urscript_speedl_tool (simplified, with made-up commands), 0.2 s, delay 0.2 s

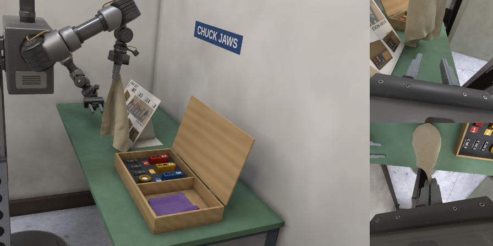R -284 482 1796, -12 99 -12, 71 0 -70, 2. L -405 744 1993, 41 23 -88, -91 1 -42, 40. Base. Camera 880, 4 35 93, 99 -12 0

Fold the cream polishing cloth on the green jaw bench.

right: speedl(in_tool([0.000, 0.000, 0.000, 0.00, 0.00, 0.00]), a=5)
right: rq_move(255)
left: speedl(in_tool([0.000, 0.000, 0.000, 0.00, 0.00, 0.00]), a=5)
left: rq_move(162)
set_base([0.000, 0.000, 0.00])
